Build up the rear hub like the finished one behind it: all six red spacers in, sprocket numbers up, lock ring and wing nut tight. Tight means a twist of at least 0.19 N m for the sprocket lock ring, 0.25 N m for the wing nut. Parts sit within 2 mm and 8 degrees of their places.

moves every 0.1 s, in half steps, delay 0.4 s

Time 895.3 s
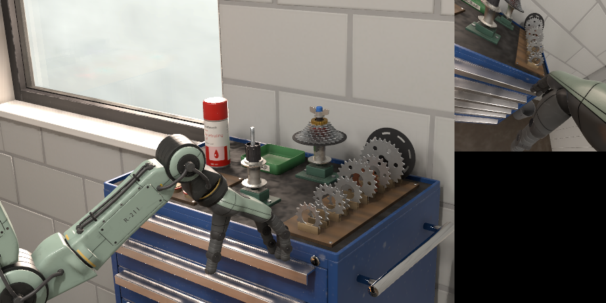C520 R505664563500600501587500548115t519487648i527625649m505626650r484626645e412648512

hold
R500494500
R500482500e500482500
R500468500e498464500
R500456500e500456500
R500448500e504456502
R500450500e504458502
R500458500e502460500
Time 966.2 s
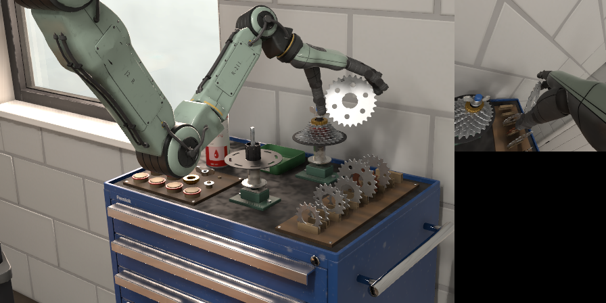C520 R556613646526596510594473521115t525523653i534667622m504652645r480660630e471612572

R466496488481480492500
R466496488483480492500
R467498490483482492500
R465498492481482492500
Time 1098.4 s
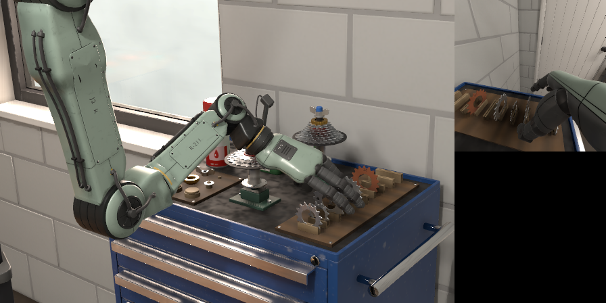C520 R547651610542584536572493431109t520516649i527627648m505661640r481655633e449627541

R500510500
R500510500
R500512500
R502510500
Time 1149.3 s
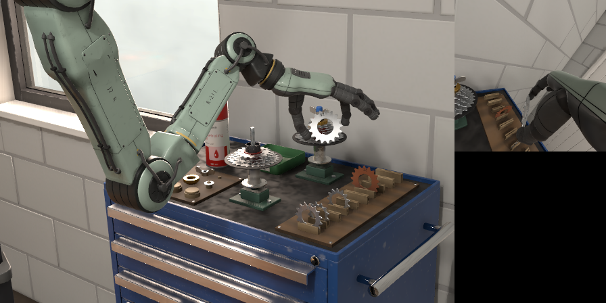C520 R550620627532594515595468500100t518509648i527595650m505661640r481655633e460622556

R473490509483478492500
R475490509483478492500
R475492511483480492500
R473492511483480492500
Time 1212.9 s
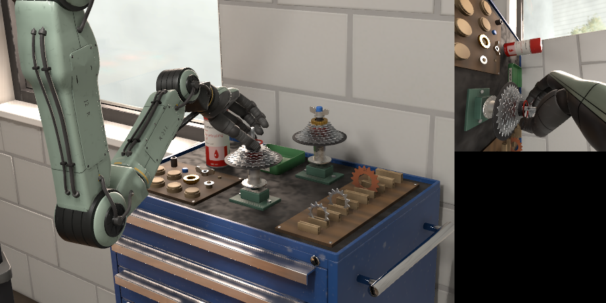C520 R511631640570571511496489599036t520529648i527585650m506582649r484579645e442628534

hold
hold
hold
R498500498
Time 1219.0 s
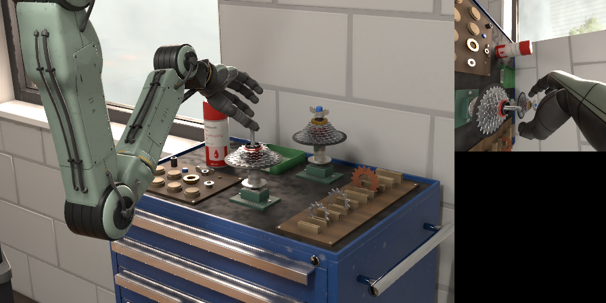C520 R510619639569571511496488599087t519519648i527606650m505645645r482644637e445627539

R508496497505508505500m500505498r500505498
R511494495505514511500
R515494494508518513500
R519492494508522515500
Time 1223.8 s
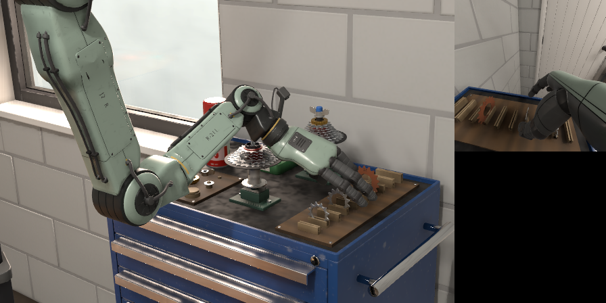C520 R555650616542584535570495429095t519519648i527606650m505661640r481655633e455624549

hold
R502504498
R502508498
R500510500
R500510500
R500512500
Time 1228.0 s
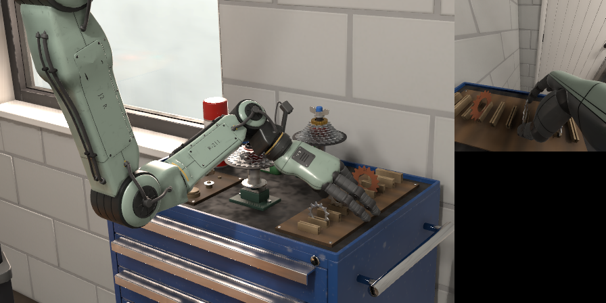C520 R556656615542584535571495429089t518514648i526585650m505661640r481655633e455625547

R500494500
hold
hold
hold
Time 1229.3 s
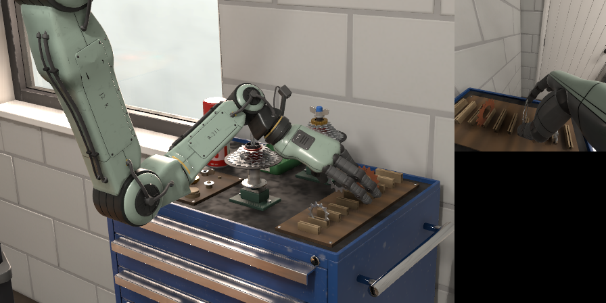C520 R556646615541584535573493432089t518514648i526585650m505661640r481655633e456624549

R493464507486476498500
R491466507484476498500
R489468507484478498500
R487470510483478496500
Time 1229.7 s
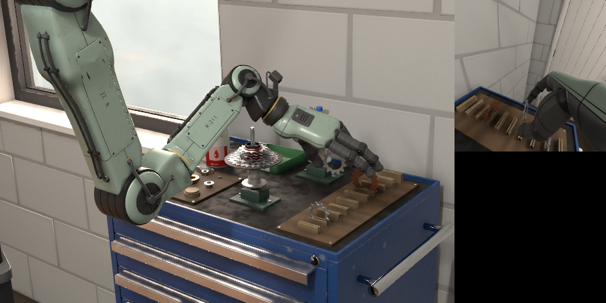C520 R554635617536588531584483448089t518514648i526585650m505661640r481655633e457624549

R487472510483476496500
R485474512483476496500
R483478512483478496500
R481480512483478496500
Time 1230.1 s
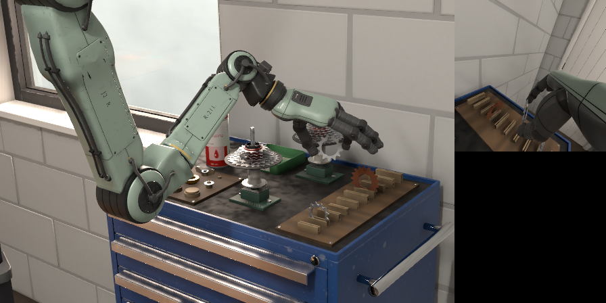C520 R552628618533591526591477465089t518514648i526585650m505661640r481655633e457624550

R479482512483478496500
R480484514485478494500
R480486514485478494500
R479486512483478494500
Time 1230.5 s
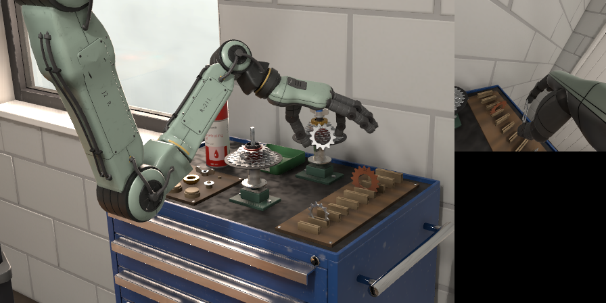C520 R548622621532593519595470488089t518514648i526585650m505661640r481655633e457624551

R479486512483478494500
R477490513483478492500
R478492515483478492500
R478492515485480492500
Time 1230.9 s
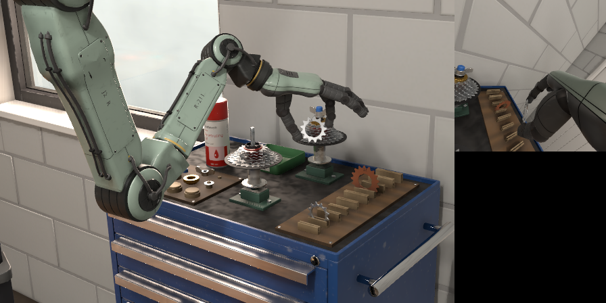C520 R544619623533594513594466506089t518514648i526585650m505661640r481655633e456624551

R478492515485480492500
R475494513483478492500
R476494515483478490500
R474496515483480490500
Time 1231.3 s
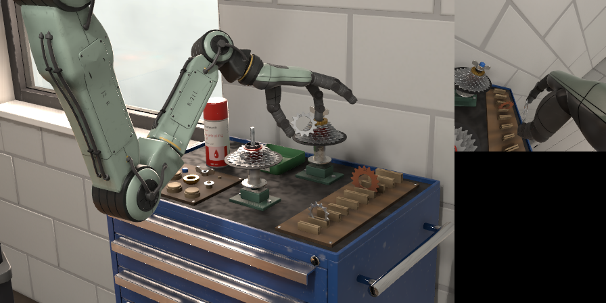C520 R539616626537593505588463529089t518514648i526585650m505661640r481655633e454624552

R473498513485480490500
R474500515485480490500
R474500515483480490500
R473502513483480490500
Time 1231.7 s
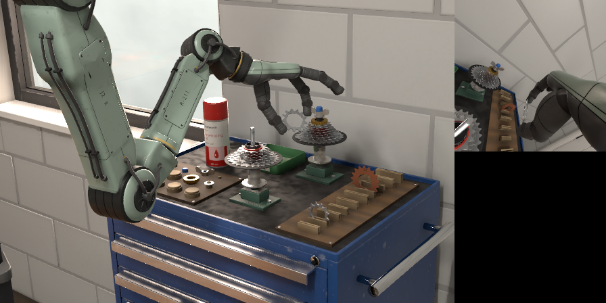C520 R534615629543590500580462545089t518514648i526585650m505661640r481655633e453624551

R473502513484480488500
R474500515484480488500
R475502513484480488500
R477504511484480488500
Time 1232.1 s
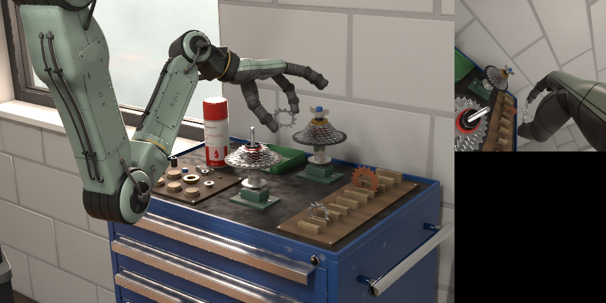C520 R528615633551586495567463564089t518514648i526585650m505661640r481655633e450625550

R477504511484482488500
R477502511484482486500
R477502511484482486500
R479504509484482486500
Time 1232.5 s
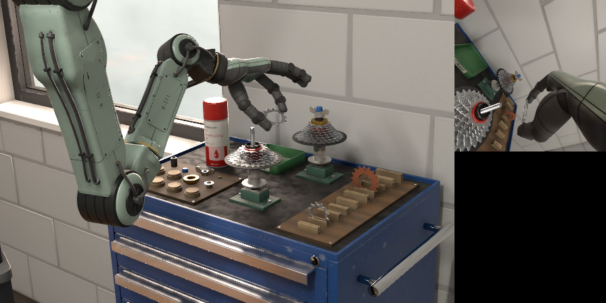C520 R523615635559580493555466577089t518514648i526585650m505661640r481655633e448625548

R479504509484480486500
R479506509486480486500
R479506509486482484500
R481512508484482484500
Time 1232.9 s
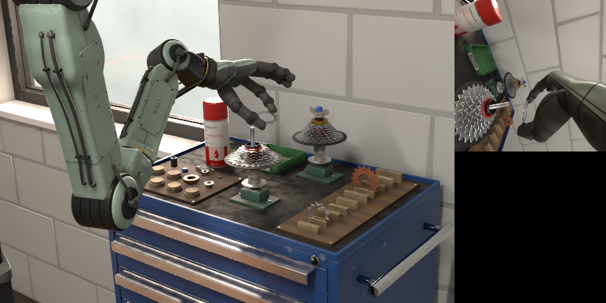C520 R518615638569572492540472587089t518514648i526585650m505661640r481655633e446626546

R485516508486484486500
R491512505491490491500
hold
hold
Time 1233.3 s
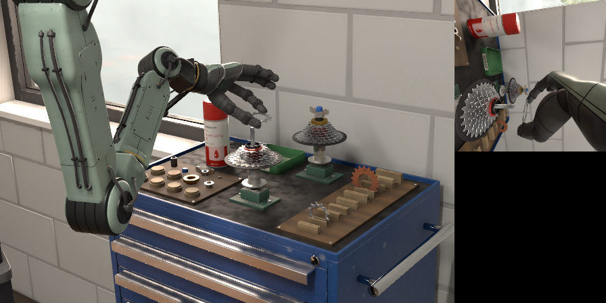C520 R514616640578563495523479595089t518514648i526585650m505661640r481655633e444627542

hold
R498504500500498502500
R494508501498494500500
R492514501496490500500
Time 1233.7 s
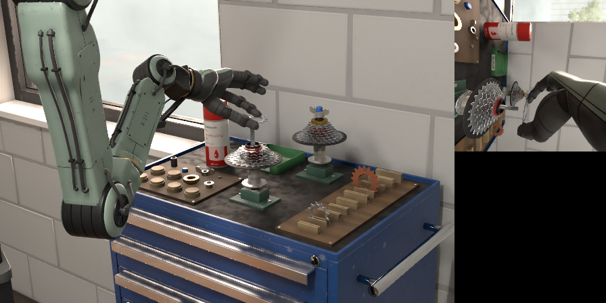C520 R512618641582557497514485598089t518514648i526585650m505661640r481655633e443627540

R492520501494488501500
R494524501
R496530500
R498530500
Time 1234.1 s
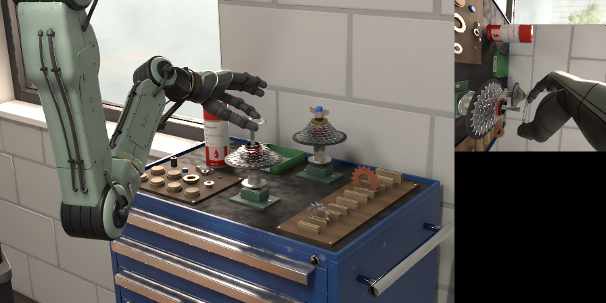C520 R511620641582557499510487599089t518514648i526585650m505661640r481655633e442627538

R500528500
R500526500
R502522500
R502516502
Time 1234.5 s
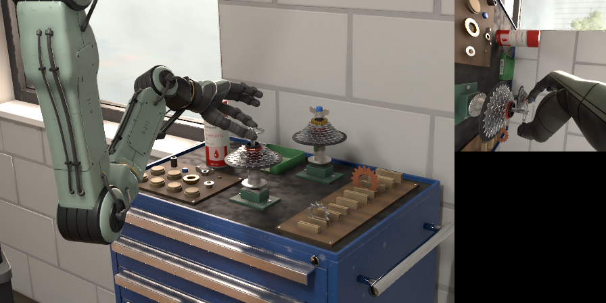C520 R510626642582557501507489599089t518514648i526585650m505661640r481655633e441628535

R500510502
hold
hold
hold
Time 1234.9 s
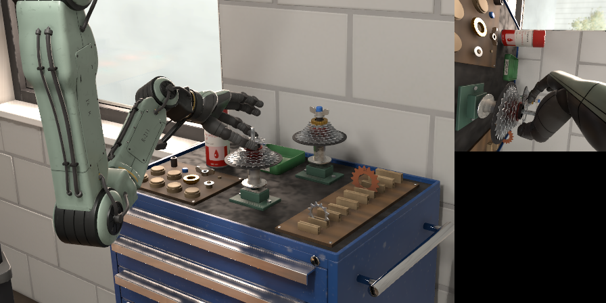C520 R510631642582557501507488599089t518514648i526585650m505661640r481655633e441628534

hold
R500500498
hold
R500502500
R502502500
R502502500
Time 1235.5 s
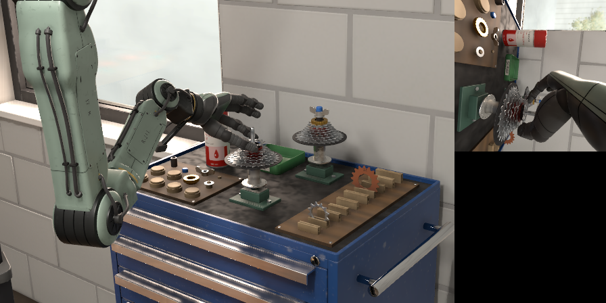C520 R510632642582557501507488599089t518514648i526585650m505661640r481655633e441628533

R500504500
hold
hold
hold
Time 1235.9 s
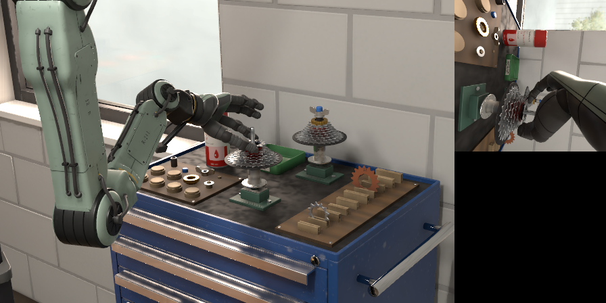C520 R510632642582557501507488599089t518514648i526585650m505661640r481655633e441628533

hold
hold
R500502500
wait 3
Rt500503500i500501500
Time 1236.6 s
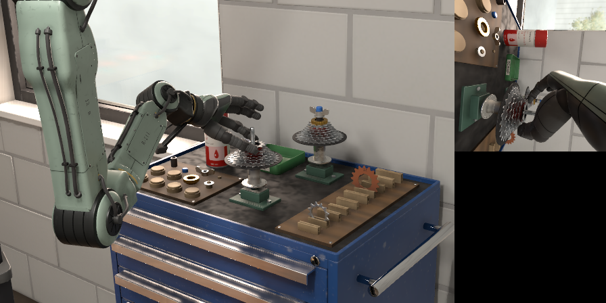C520 R510633642582557501507488599089t518514648i526585650m505661640r481655633e441628533

Rt500499500i500499500
Ri500500499
Rt500499500i500500499
Rt500499500i500501500
Ri500502501m500498501r500498501
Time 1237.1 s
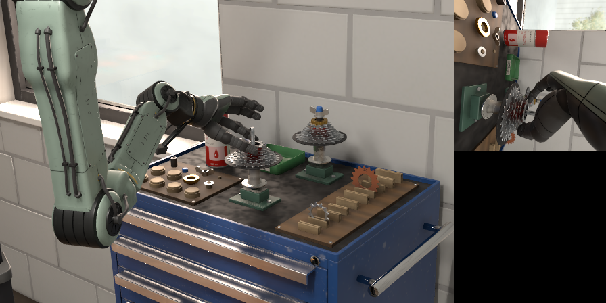C520 R510633642582557501507488599090t518514648i526586650m505661640r481655633e441628533

Rt501497500i500507501m500488506r501490505
Rt501496500i500511500m500480508r502483509
Rt501495500i501512500m500479507r502481509
Rt501498500i501510500m500482504r502485506
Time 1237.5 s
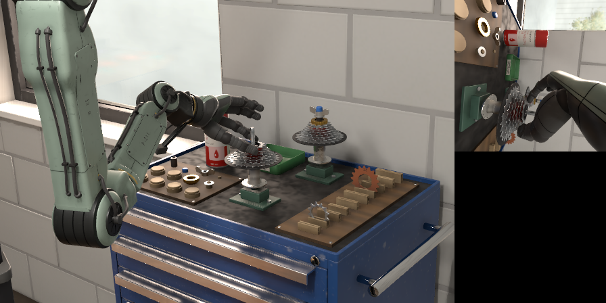C520 R510633642582557501507488599092t518513648i526587650m505661640r481655633e441628533

Rm500487502r501490503
Rt500501500m500492501
Rm500496500r500497501
Rm500498500
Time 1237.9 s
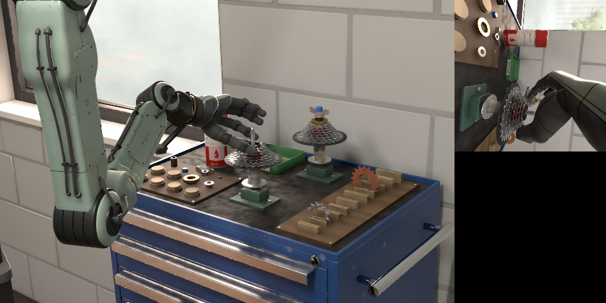C520 R510633642582557501507488599091t519508649i527601650m505635649r483633644e441628533

hold
Rm500499500r500499500
Rm500498500r500498500
Rm500497500r500497500
Rm500497500
Rm500497500r500498500
Rm500497500r500498500
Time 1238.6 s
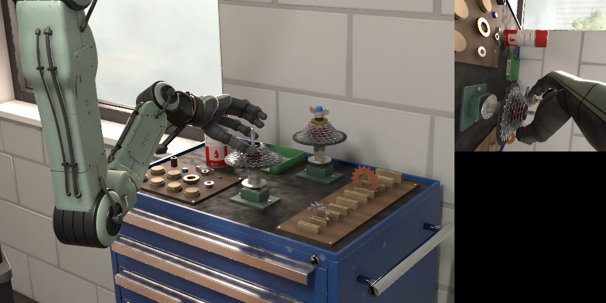C520 R510633642582557501507488599086t519509649i527603650m505625650r484625645e441628533

Rm500497500r500497500
Rm500497500r500497500
Rr500497500
Rm500498500r500497500
Rm500497500r500497500
Rm500497500r500497500
Rm500497500
Rm500497500r500498500
Rm500497500r500497500
Rm500497500r500497500
Rm500499500r500499500
R500494500t500504500i500497500m500496500r500497500
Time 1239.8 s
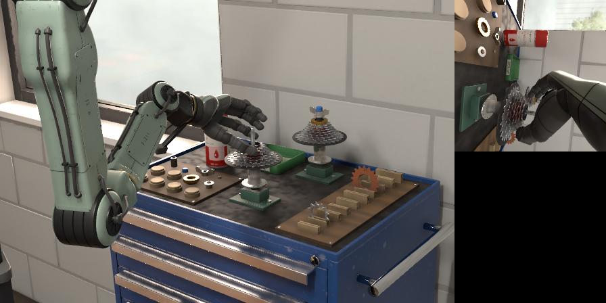C520 R510633642582557501507488599081t519509649i527603650m505614649r484615645e441628533

R500486500i500496500m500493500r500494500
R500474500t500504500i500496500m500491500r500491500
R500462500t500504500i500495500m500490500r500490500
R500460500t500504500i500495500m500490500r500489500
R502464500t500504500m500495500r500495500
R502470500m500496500r500495500
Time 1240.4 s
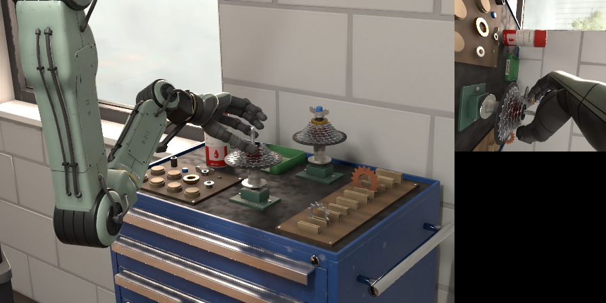C520 R510632642582557501507488599074t519512649i527601650m505609649r484610645e441628533

R500478498t500504500i500497500m500499500
R500488498t500499500i500500499r500499500
Rt500499500i500501500m500499500r500499500
R500498500t500499500
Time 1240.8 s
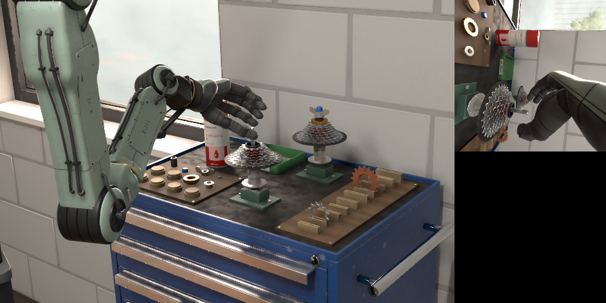C520 R511622642582557501507488599060t519517649i527595650m506597650r484598645e442627537

hold
Ri500505500m500505500r500504500
Rm500517501r500517500
Rm500517501
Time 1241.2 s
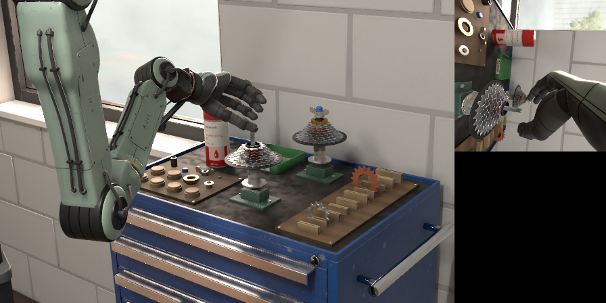C520 R510620642582557501507488599059t519517649i527595650m506595650r484596645e442627538

Rm500517500r499517499
Rm500517499r498517497
Rm500517498r498517497
Rm500517497r499516495
Rm500517495r499516494
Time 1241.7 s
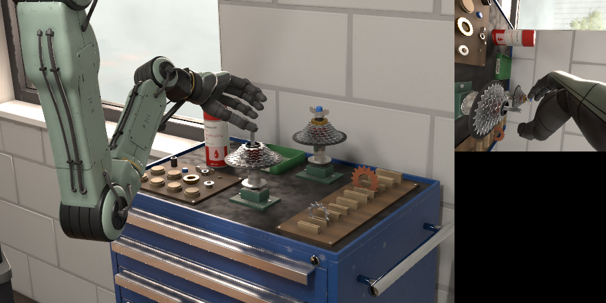C520 R510620642582557501507488599069t519517649i527600650m505610651r484610646e442627538

Rm500517494r499516493
Rm500513496r499513494
Rm500509498r499509496
Rm500506499r499506497
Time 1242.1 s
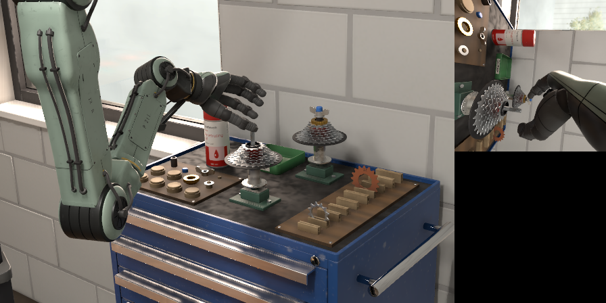C520 R510620642582557501507488599081t519517649i527600650m505635648r482633641e442627538

Rm500506498r499505498
Rm500506498r500505498
R502498498502502502500m500506498r500504498
R505498495505506505500r500504498
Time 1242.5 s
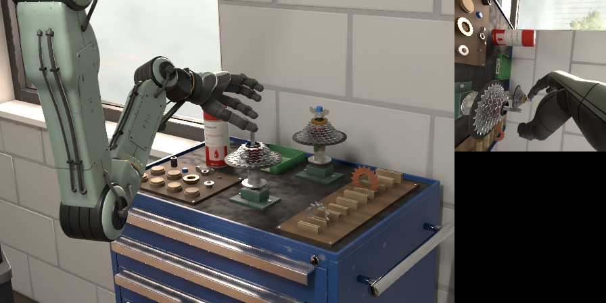C520 R510620642582557501507488599089t519517649i527600650m505652643r480650634e442627538

R509496491507510509500r500504498
R513492488512514513500r500504498
R514490486514518516500
R516488484514520516500
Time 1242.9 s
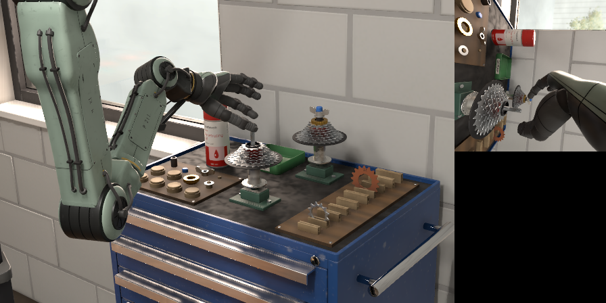C520 R511620641582558501508488599093t519517649i527600650m505659641r480656631e442627538

R516490482514522516500
R518490482516522518500
R520490482516522518500
R520490482516522516500
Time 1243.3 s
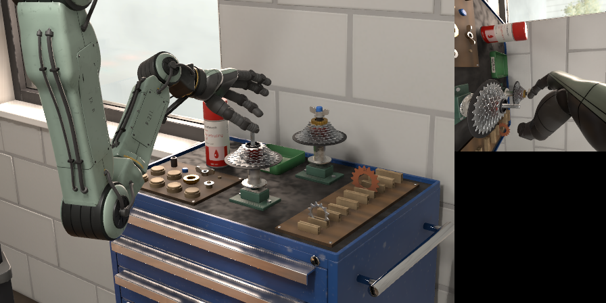C520 R513619639576565498519481596094t519517649i527600650m505661640r480661629e443627539

R520492482516522514500
R520496480516522516500
R518496478516522516500
R520496478518522514500
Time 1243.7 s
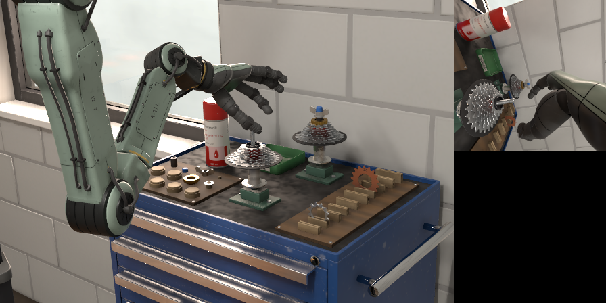C520 R517617634564577495540472587094t519517649i527600650m505661640r480661628e445627543

R520500478518522512500
R521502475516524512500
R521502475516524514500
R521502475518524512500
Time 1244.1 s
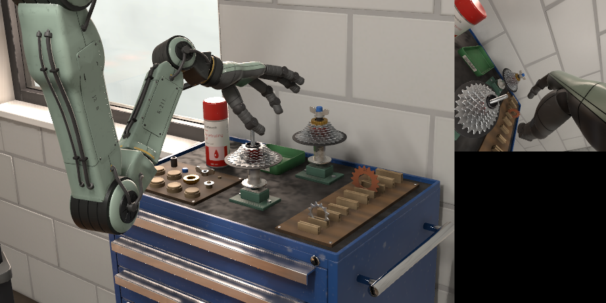C520 R520616630555584495556468576094t519517649i527600650m505661640r480661628e446626544

R519504476518524512500
R519506476518522512500
R519508476517522510500
R517510476517524510500
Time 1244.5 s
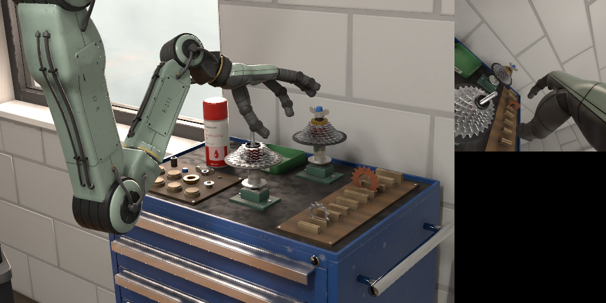C520 R524616625545589498572465560094t519517649i527600650m505661640r480661628e447626544

R518512478517526510500
R519512476517526508500
R519514476517524508500
R519514476517524508500
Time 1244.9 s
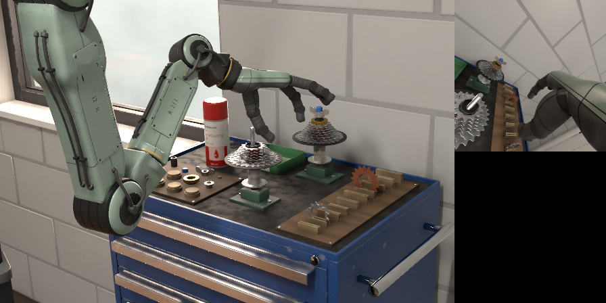C520 R528618620537593504584465541094t519517649i527600650m505661640r480661628e448626542

R518516478517524508500
R516516480517524508500
R516518480517526508500
R516518480517526506500
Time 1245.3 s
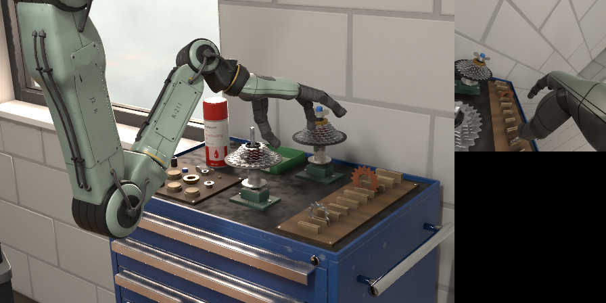C520 R532621615531594511592467519094t519517649i527600650m505661640r480661628e448627541

R514518480517526504500
R512520480517526504500
R510522481517526506500
R510520483517526506500
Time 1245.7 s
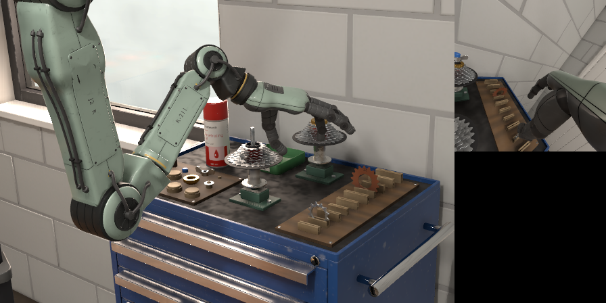C520 R536625609528594519596473493094t519517649i527600650m505661640r480661628e447627539

R510522485517526504500
R509524487516526502500
R507524489516526502500
R507524489516526502500
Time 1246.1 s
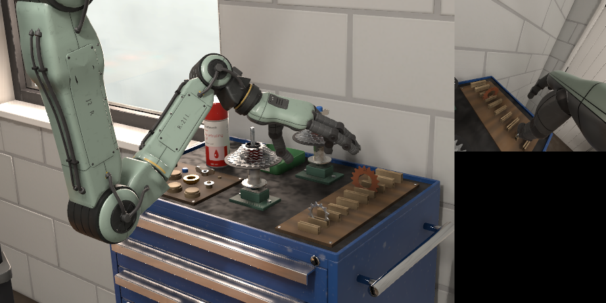C520 R539629606529592525594478473094t519517649i527600650m505661640r480661628e447627537

R507526487516526502500
R507530489517526504500
R505538491516526502500
R505548491514524502500
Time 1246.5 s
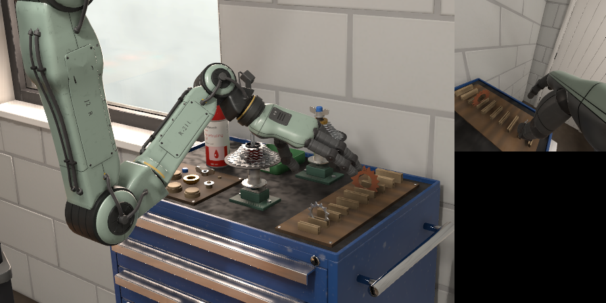C520 R541634603533589532585486450094t519517649i527600650m505661640r480661628e446627536

R503548494510514501500
R502544498
R502536498500502500500
R502528498
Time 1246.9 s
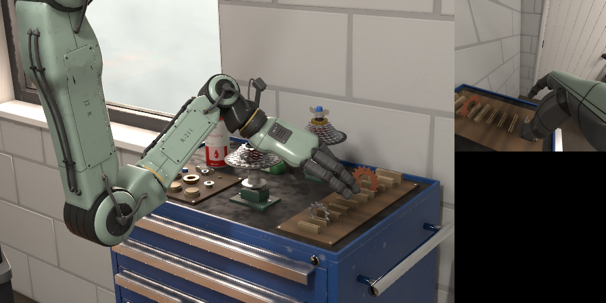C520 R543641601538585536575495434094t519517649i527600650m505661640r480661628e445627535

R500516500
R500506500
hold
hold
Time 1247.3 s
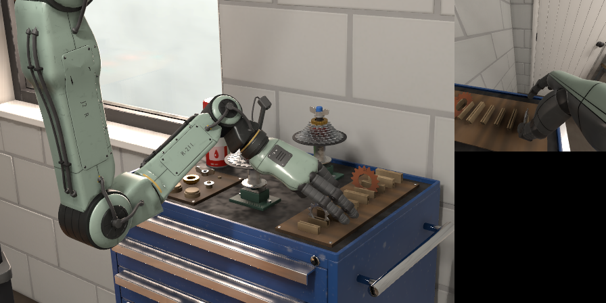C520 R543650600540584537570498429094t519517649i527600650m505661640r480661628e444628534

hold
R500502502
R500506502
R498508502
R498510500
R500512500
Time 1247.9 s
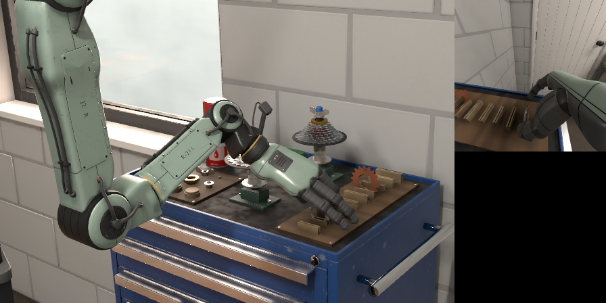C520 R544653600540584537570498429094t519517649i527600650m505661640r480661628e444628533

R500512500
R500510498
R500510498
R500510498
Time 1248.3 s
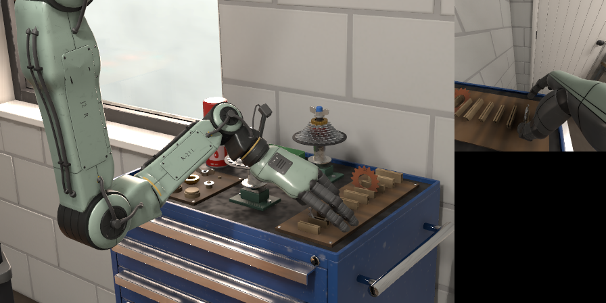C520 R543655600540584537570498429094t519517649i527600650m505661640r480661628e443628533

R502510498
R504508498
R506506497
R506504497
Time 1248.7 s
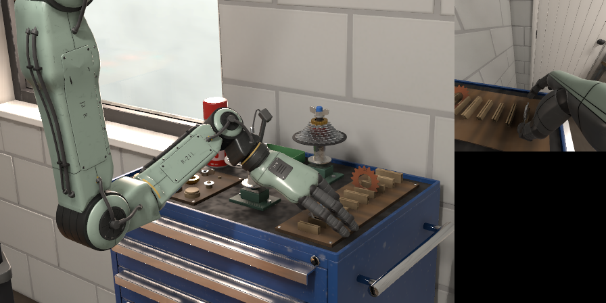C520 R543657600540584537570498429094t519517649i527600650m505661640r480661628e443628533

R502502498
hold
hold
hold
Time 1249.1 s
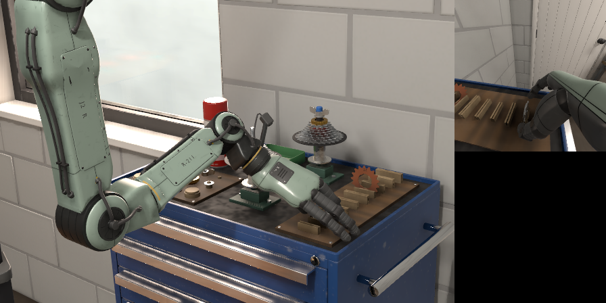C520 R544659599540584537570498429094t519517649i527600650m505661640r480661628e443628532

hold
hold
R498500498
hold
